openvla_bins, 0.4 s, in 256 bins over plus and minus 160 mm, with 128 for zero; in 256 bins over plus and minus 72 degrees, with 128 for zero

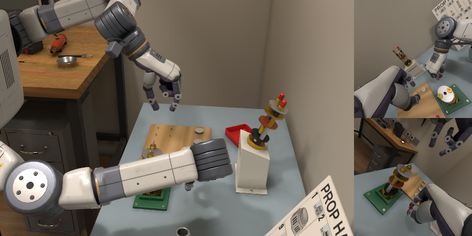R 25 155 920, -5 74 67, -13 -67 73, 0, tips 15 36 125, 16 58 127, 7 44 68, -10 41 60, -22 40 55. L -31 -29 915, 1 87 50, -99 -4 10, 13, tips 15 -27 124, 15 -66 125, 6 -44 74, -10 -41 66, -22 -39 59. Base. Camera 1475, 1 -87 -50

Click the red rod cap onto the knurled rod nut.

134 129 132 130 124 101 0 128 128 128 128 128 128 128 128 128 128 128 128 128 128 128 128 128 128 128 128 128 33 128 128 128 128 128 128 128 128 128 128 128 128 128 128 128 128 128 128
